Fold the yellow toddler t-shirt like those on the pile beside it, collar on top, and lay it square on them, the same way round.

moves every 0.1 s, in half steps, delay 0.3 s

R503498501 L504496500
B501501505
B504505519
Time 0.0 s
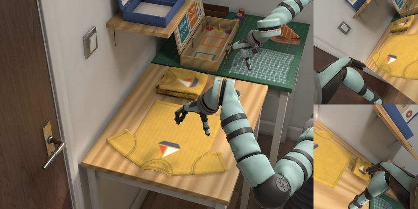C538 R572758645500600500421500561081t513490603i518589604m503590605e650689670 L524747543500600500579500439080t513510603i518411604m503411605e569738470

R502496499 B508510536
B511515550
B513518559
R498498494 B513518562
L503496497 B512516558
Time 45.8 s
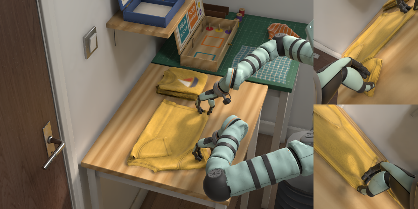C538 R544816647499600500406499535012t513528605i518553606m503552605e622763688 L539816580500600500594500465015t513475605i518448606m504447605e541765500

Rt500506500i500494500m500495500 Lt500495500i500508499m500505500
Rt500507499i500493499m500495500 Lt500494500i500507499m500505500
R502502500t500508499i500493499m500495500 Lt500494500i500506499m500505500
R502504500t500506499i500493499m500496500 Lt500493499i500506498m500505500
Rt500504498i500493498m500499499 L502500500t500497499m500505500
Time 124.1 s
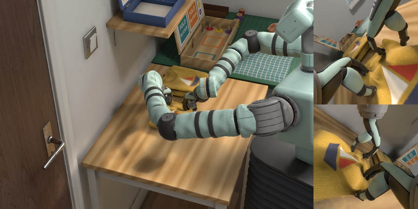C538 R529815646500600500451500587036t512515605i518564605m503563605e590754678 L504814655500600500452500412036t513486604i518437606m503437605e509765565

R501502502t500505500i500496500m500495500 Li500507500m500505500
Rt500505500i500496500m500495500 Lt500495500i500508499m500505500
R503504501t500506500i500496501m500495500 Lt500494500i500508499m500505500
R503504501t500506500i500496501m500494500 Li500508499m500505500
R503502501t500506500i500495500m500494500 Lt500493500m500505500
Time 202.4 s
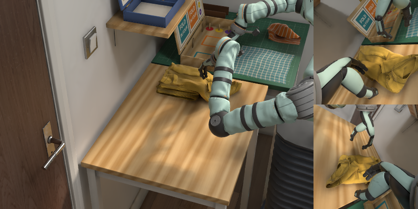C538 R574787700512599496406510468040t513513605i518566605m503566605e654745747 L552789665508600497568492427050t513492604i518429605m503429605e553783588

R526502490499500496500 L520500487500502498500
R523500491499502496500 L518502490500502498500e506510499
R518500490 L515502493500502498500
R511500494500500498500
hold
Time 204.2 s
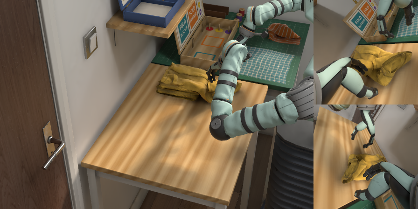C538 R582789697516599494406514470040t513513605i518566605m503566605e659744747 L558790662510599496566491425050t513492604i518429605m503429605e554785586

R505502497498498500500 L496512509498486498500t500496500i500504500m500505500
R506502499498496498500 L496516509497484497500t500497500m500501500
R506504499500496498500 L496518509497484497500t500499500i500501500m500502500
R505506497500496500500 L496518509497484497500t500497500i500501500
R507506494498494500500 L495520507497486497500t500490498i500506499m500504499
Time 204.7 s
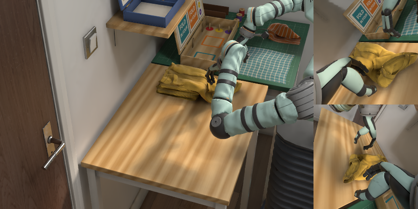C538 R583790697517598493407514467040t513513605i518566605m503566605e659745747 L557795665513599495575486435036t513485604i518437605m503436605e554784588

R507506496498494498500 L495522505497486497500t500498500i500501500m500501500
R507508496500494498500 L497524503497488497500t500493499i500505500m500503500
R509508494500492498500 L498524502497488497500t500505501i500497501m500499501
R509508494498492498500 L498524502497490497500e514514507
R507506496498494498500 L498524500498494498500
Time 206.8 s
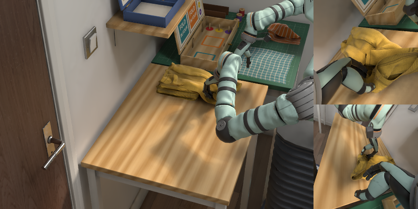C538 R586796696519598493411514456040t513513605i518566605m503566605e661748748 L556811668519598493584480450022t513479604i518443605m503444606e560791590

L503498497t499496500i500506500m500506500
L503498497t499496500i500506500m500506500
L503498495t500496500i500506499m500506499
Lt500495500i500506499m500506499
Lt500495500i500506499m500506499
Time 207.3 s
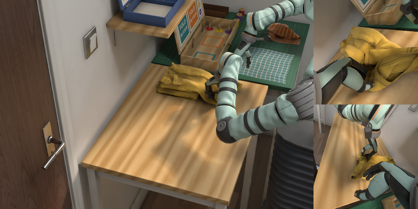C538 R586796696519598493411514456040t513513605i518566605m503566605e661748748 L557812667519598493584480450009t513474604i518452606m503453606e560791589

Lt500494500m500505500
Li500505499
Lt500493498i499504499m500503498
Lt501484495i498509497m501506497
Lt502477491i498514494m501509495
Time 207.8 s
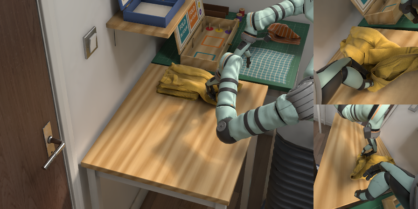C538 R586796696519598493411514456040t513513605i518566605m503566605e661748748 L557812667519598493584480450001t512472606i518457606m503459607e560792589

Lt503475490i498515493m501510495
hold
hold
hold
hold
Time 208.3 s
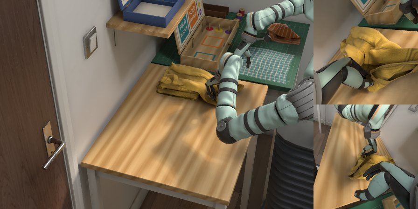C538 R586796696519598493411514456040t513513605i518566605m503566605e661748748 L557812667519598493584480450000t513471606i518458605m504459607e560792589

hold
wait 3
L503492497500500498500
L507486496
L509484494
L510484492502502498500
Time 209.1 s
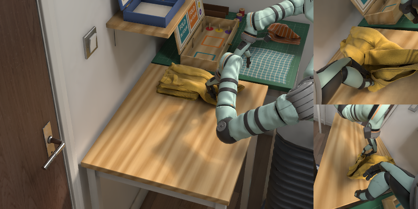C538 R586796696519598493411514456040t513513605i518566605m503566605e661748748 L557812667519598493584479450000t514471606i519458605m507459607e560791589

L512484491
L515486493499502496500
L519490492499504496500
L520492489499504496500
L522494487499504494500
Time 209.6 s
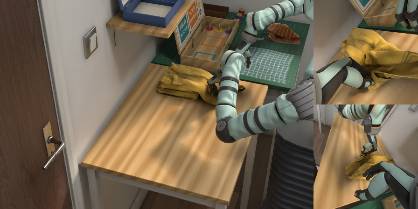C538 R586796696519598493411514456040t513513605i518566605m503566605e661748748 L559808666521597493583478449000t514471606i519459605m507459607e559790589

L522494489499504494500
L522494489499504496500e504506499
L522496489499504496500
L522498489501504496500
L521500491501504496500
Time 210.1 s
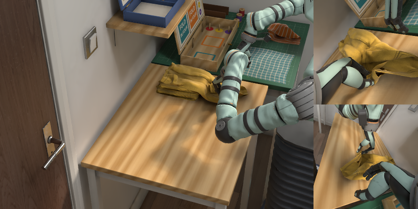C538 R586796696519598493411514456040t513513605i518566605m503566605e661748748 L566807663525596491580474446000t514472606i519459605m507459607e559791589

L521502491499504496500
L521504491499502496500
L516506490499502496500
L514506491
L515506493
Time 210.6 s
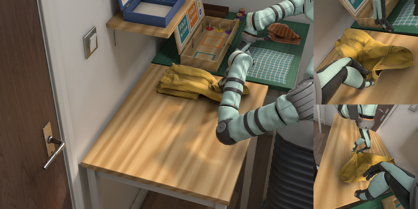C538 R586796696519598493411514456040t513513605i518566605m503566605e661748748 L571808661528595490577471444000t514472606i519459605m507459607e560792587

L513504495
L507500496500502498500
hold
hold
R504500491500498502500t500504500i500497500m500497500
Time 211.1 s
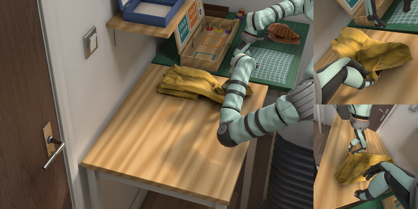C538 R586796696519598493411514456040t513513605i518566605m503566605e661748748 L574810660529595489576470443000t514472606i519459605m507459607e561793586

R509502486501496504500t500506500i500495500m500495500
R513504483501496504500m500495500
R513506483501494506500t500502500i500499500m500499500
R513510483501494506500t500506499i500497500m500498500
R515512482501494506500t500501500i500498500
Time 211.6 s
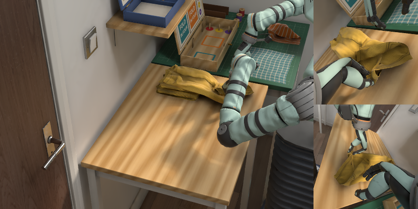C538 R588797694518598493412513455033t513517605i518562605m503562605e662749748 L574810660530595489576469442000t514472606i519459605m507459607e561793586

R514512481502494508500t500505499i500497499m500498499
R513514483502494508500t500498500i500499500m500499500
R513516483502494508500 L502498498502500502500
R513518485502496508500i500501501
R511520485502496508500 L501496496500500500500
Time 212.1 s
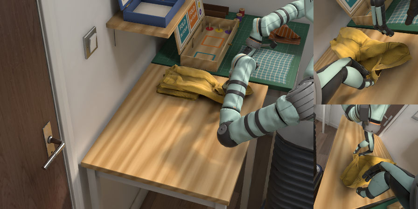C538 R591801690512599496414508450025t513522604i518559605m504559605e665752747 L574810660530595489576469442000t514472606i519459605m507459607e561793586

R509522486502496508500
R508522490504496507500
R505520493503498505500
R503520495
R502520498500500502500
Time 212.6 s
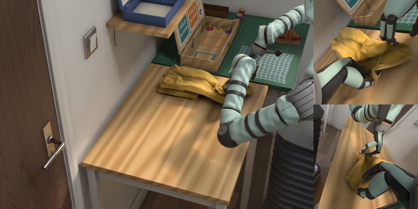C538 R593807687505600497415503447028t513519604i518560606m504559605e668757747 L574810660530595489576470442000t514472606i519459605m507459607e561794586

R502516498
R502514498500500502500
hold
hold
hold
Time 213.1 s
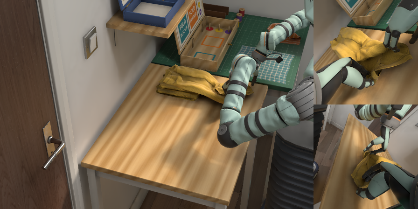C538 R594813687502600498416501446028t513519604i518560606m504559605e669761746 L574810660530595489576470442000t514472606i519459605m507459607e561794586

R502498498
R502500498
R502502498
hold
R502500498
R502502498
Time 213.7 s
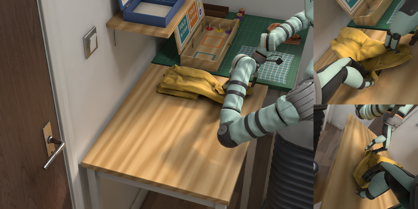C538 R594814687502600499416501446028t513519604i518560606m504559605e669761746 L574810660530595489576470442000t514472606i519459605m507459607e561794586

hold
R500500498
R500502498
R502502498
R502502498
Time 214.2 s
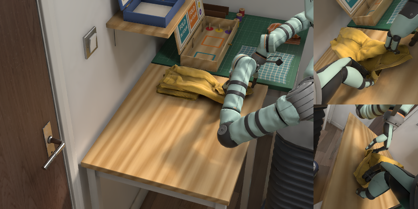C538 R594815687502600498416501446028t513519604i518560606m504559605e669762746 L574810660530595489576470442000t514472606i519459605m507459607e561794586

Rm500501500
R502500498502500500500
R502502498
hold
hold
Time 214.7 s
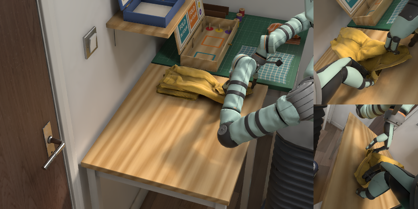C538 R594816687501600499416500446028t513519604i518559605m503559605e669763746 L574810660530595489576470442000t514472606i519459605m507459607e561794586

hold
Rt500504500i500495500m500496501
R500500498
Rt500504500i500495500m500496500
R500502498t500504500i500494500m500495500
R499502496i500494500m500495500
Rt500503500i500494500
R500500498t500503500i500494499m500495500
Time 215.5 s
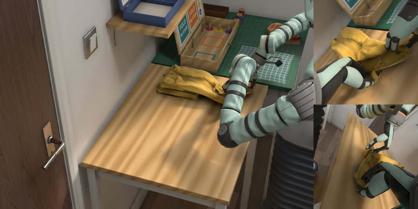C538 R593816686501600499416500446018t513523604i517554606m504554605e668763746 L574810660530595489576470442000t514472606i519459605m507459607e561794586

R500500498t500504500i500494499m500495500
R500502498t500504500i500494500m500495500
R499500496t500504500m500495500
Rt500504500i500495500m500496500
R502502498t500504500i500494498m500495500
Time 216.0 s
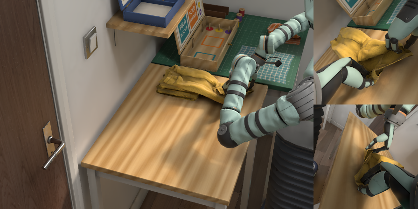C538 R592816686501600499416501446004t513529604i518545606m504546605e668763745 L574810660530595489576470442000t514472606i519459605m507459607e561794586

Rt500504500i500494498m500495500
Rt500505500m500495500
R502500500t500503499i500499500m500499500
Rt501511497i499495498m500498499
Rt501518493i498489495m500495497
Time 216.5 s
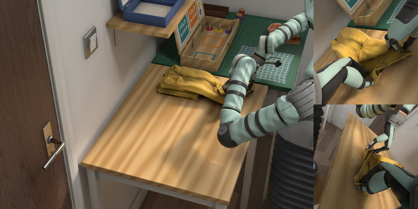C538 R592816686501600499416501446000t513530605i518542605m503540605e667764745 L574810660530595489576470442000t514472606i519459605m507459607e561794586

Rt502523491i498486494m501493497
Rm501494497
Rt503522491
hold
Rm500494497
Rt502523491
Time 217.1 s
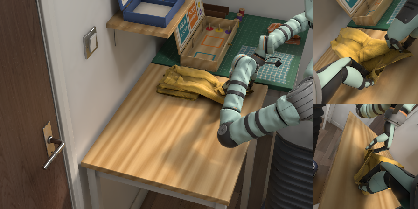C538 R592816686501600499416501446000t513531605i519541605m504539605e667764745 L574810660530595489576470442000t514472606i519459605m507459607e561794586

Rm500494497
hold
Ri497486494m501494497
R502492500 L502494498
R502486500500500498500 L503488497e490488502
R500478500499500496500 L505484497e482480502
R500474500499500496500 L505484497500502500500e482478500
R502472500499500496500 L503480497e486480501
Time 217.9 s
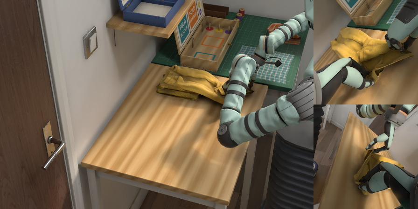C538 R593815686502600499416501446000t513531605i519541605m504538605e667763746 L575810660530595489576470442000t514472606i519459605m507459607e560792586

R502470500499500496500 L503476497502502500500e488484503
R500468500499502496500 L503474497502504502500e489484505
R498464500499502496500 L502472498e487482505
R498462502499502494500 L498468498500502500500
R497462505497502495500 L497466497500502500500e478464503
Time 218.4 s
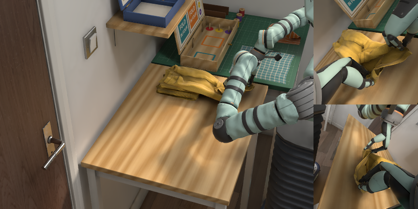C538 R593809687506600498416504446000t514531605i519541605m504538605e666757747 L575805660529595490575471441000t514472606i519459605m507459607e555787587

R495460503497502495500 L497462497502504502500e471454500
R495458503499504494500 L498462498
R493460504499504494500 L496464499502502502500
R491460504499504496500 L494464499502502502500
R489458505502504498500 L494464501500502502500
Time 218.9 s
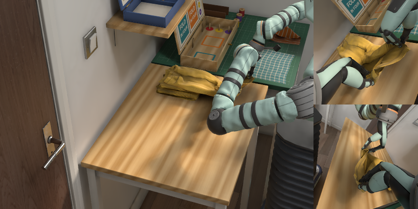C538 R592799688510599496415507448000t514531605i519541605m504539605e664750748 L575797660527596490574472438000t514472606i519459605m507459607e549776588

R485458505502504498500 L492464502500502502500
R481458506499506496500 L488464503503502503500
R479460507 L486466503503504503500e497488505
R479464507500504498500 L484468503503504503500e499492504
R479466507500506500500 L484470503503502503500e497490505
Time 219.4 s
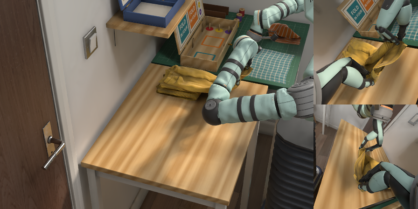C538 R588788690514599495413510452000t514531605i519541605m504539605e660744748 L572788661526596490573474437000t514472606i519459605m507459607e546768589

R477468509 L484472503503502503500e497490505
R477470509502504502500 L482474504503502505500e499492504
R477472507502504502500 L482474504e501492504
R475476508500504502500 L480476504501502506500
R475478508500504502500 L480478504503502505500
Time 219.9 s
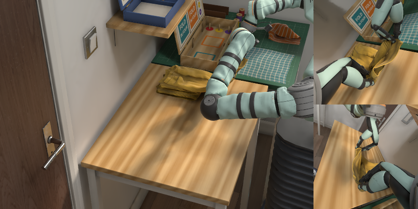C538 R582779693515599494411511455000t514531605i519541605m504539605e656740747 L567780663522597492572478434000t514471606i519459605m507459607e545764590

R475480508503504503500 L481480506503502505500
R477482507503504503500 L479482507503502505500
R477484507503504503500 L479484505501500506500
R479484507 L482486504501500506500
R481486506501502504500 L484486503503502503500e506512507
